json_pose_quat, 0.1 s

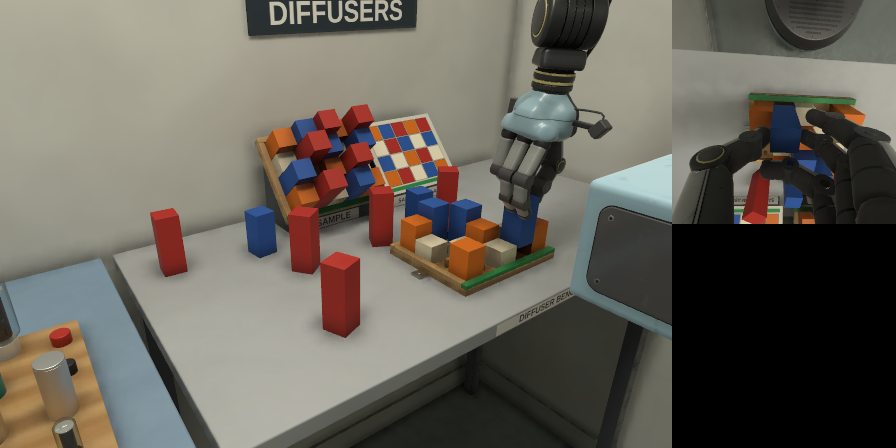R 503 -186 989, 8 4 -100, -1 100 4, 35, tips 0 -28 176, 30 37 178, 0 29 179, -30 -17 149. Base. Camera 22 512 1286, 77 -50 -40, -55 -83 -2
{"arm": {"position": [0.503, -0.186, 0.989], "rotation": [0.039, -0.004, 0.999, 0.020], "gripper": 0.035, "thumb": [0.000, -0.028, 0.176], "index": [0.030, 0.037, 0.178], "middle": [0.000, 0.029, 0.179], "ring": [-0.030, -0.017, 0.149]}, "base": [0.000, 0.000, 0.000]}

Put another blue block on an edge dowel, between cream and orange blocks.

{"arm": {"position": [0.504, -0.186, 0.977], "gripper": 0.020, "thumb": [0.000, -0.018, 0.173], "index": [0.030, 0.036, 0.178], "middle": [0.000, 0.015, 0.175], "ring": [-0.030, -0.018, 0.149]}}
